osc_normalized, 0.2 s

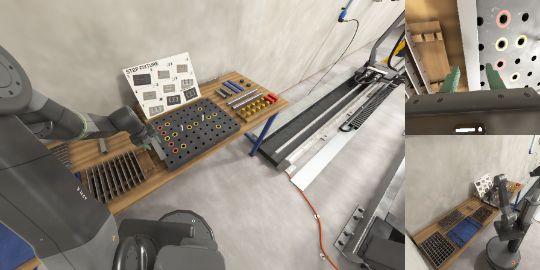R 115 -454 83, -17 -14 -98, -75 -62 22, 49. Base. Head -86 52. Camera -165 -77 663, 4 -62 -78, -100 -7 0

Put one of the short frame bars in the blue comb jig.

[0.032, -0.002, 0.011, -0.089, 0.113, -0.001, 0.21, 0.000, 0.000, 0.000, 0.000, 0.000]
